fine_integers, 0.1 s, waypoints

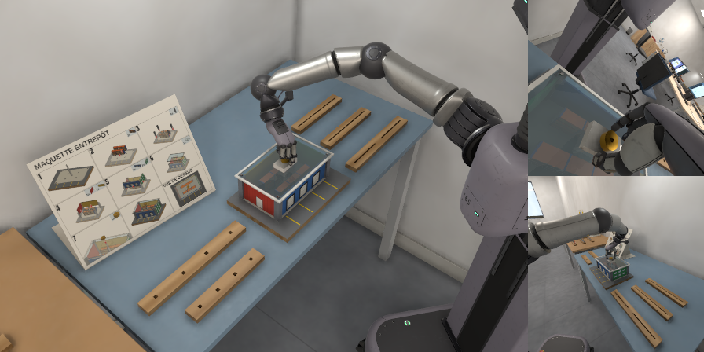R 452 -374 867, 1 0 -100, -36 93 -1, 24, tips 13 13 105, 13 64 106, 5 36 61, -8 34 55. Base. Camera 697 658 1809, -13 -71 -69, -98 18 -1
45195,-37394,86715,-5715,30785,-75,2444,1285,1328,10492,1268,6431,10567,524,3632,6119,-832,3368,5531,0,0,0

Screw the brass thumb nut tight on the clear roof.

45215,-37155,86694,-14879,27668,-82,2409,1285,1428,10492,1268,6331,10567,524,3623,6221,-831,3374,5561,-15,-13,-2
